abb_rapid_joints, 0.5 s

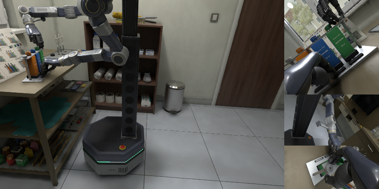R joints 18 80 -84 47 115 -96 -103, 520 -82 924, 0 0 -100, -68 73 0, 37, tips 15 21 124, 24 72 125, 6 73 126, -10 40 66, -22 39 59. L joints 29 -28 -44 98 -86 -15 71, 438 51 790, 57 -2 -82, -82 2 -58, 0, tips 12 -48 121, 21 -49 125, 4 -53 127, -12 -47 121, -28 -49 110. Torso joints 577. Base. Camera -144 1173 1199, -5 -89 -45, -100 3 5
T_ROB_R: MoveAbsJ [17.7,79.8,-84.2,47.0,114.7,-96.2,-102.9], vmax, fine, tool0;
T_ROB_R: g_MoveTo 36.8;
T_ROB_R: Set_thumb [14.9,20.8,123.9];
T_ROB_R: Set_index [24.1,72.4,125.1];
T_ROB_R: Set_middle [6.3,72.8,125.5];
T_ROB_R: Set_ring [-9.5,40.4,65.7];
T_ROB_R: Set_little [-21.7,39.3,59.2];
T_ROB_L: MoveAbsJ [28.7,-28.2,-44.0,98.1,-86.0,-14.8,70.5], vmax, fine, tool0;
T_ROB_L: g_MoveTo 0.0;
T_ROB_L: Set_thumb [11.9,-48.4,121.5];
T_ROB_L: Set_index [21.2,-48.8,125.2];
T_ROB_L: Set_middle [3.6,-52.7,126.9];
T_ROB_L: Set_ring [-12.3,-46.7,120.7];
T_ROB_L: Set_little [-28.0,-49.3,109.5];
Set_torso [576.9];
Set_base [0.0,0.0,0.0];

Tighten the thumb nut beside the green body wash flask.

T_ROB_R: MoveAbsJ [18.0,79.8,-84.1,47.5,114.5,-95.8,-102.4], vmax, fine, tool0;
T_ROB_R: g_MoveTo 32.4;
T_ROB_R: Set_thumb [14.9,25.4,123.9];
T_ROB_R: Set_index [24.0,67.4,125.1];
T_ROB_R: Set_middle [6.7,66.6,125.4];
T_ROB_R: Set_ring [-9.5,40.4,65.8];
T_ROB_R: Set_little [-21.3,39.6,59.2];
T_ROB_L: MoveAbsJ [28.8,-28.1,-43.9,97.7,-86.0,-14.9,70.6], vmax, fine, tool0;
T_ROB_L: Set_thumb [15.5,-47.1,122.3];
T_ROB_L: Set_index [20.9,-43.4,123.7];
T_ROB_L: Set_middle [4.0,-46.9,124.2];
T_ROB_L: Set_ring [-12.3,-46.8,120.7];
T_ROB_L: Set_little [-28.0,-49.2,109.5];
